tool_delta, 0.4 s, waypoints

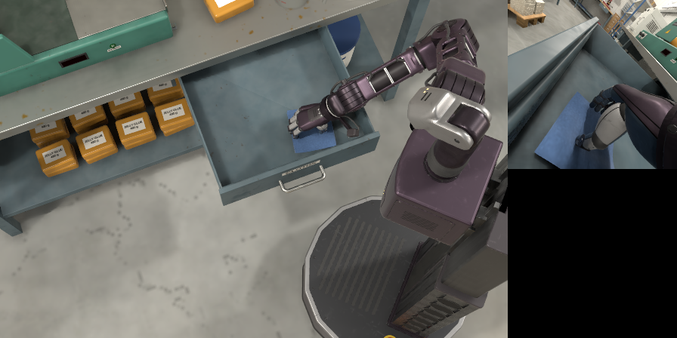R 86 1841 688, -2 100 0, -99 -2 -15, 52, tips 12 7 104, 17 71 105, 4 72 105, -10 72 102, -23 74 92. Camera 2571, -3 95 31, 100 3 0

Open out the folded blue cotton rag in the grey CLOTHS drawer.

R501500509500500500501t500500500i500500500m499500499r500500500l500500500
